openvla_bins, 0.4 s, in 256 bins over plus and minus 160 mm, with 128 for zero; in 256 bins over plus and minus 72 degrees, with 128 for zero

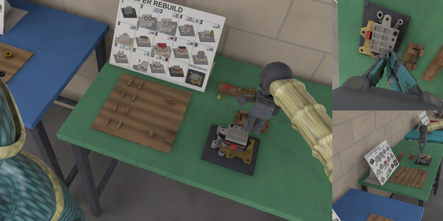R 289 52 1071, -6 62 78, 33 -73 61, 8. Base. Camera 971, 7 -62 -78

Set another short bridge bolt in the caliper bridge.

128 132 133 128 128 128 0 128 128 128
